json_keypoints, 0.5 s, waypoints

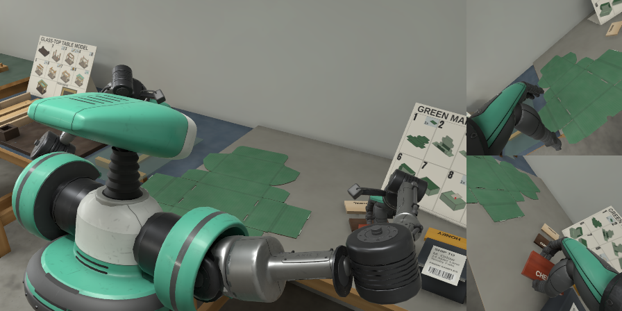R 541 -375 909, 1 0 -100, 85 53 1, 48, tips 16 13 124, 24 76 125, 7 77 125, -10 43 56, -22 42 51. L 439 217 1051, 0 0 -100, -100 0 0, 96, tips 15 12 123, 21 -106 124, 4 -106 125, -13 -107 122, -28 -104 102. Base. Camera -417 -610 1629, 72 50 -48, 56 -83 -2
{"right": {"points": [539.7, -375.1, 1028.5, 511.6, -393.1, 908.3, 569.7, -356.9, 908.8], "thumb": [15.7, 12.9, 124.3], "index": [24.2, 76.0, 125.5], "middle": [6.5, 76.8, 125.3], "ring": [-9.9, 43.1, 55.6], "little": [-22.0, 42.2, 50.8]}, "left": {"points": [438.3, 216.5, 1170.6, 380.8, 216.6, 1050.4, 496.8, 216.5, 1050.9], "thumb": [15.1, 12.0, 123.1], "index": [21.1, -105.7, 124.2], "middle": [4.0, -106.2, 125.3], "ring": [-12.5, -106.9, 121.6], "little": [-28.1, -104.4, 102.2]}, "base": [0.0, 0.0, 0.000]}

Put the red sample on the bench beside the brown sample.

{"right": {"points": [582.7, -353.7, 983.4, 560.5, -367.9, 863.3, 606.2, -339.3, 863.6], "thumb": [19.9, 57.0, 110.3], "index": [21.7, 53.8, 120.2], "middle": [5.2, 55.8, 118.7], "ring": [-10.2, 42.5, 55.9], "little": [-21.6, 42.2, 50.7]}, "left": {"points": [438.0, 216.4, 1170.8, 380.5, 216.4, 1050.6, 496.5, 216.4, 1051.1]}}
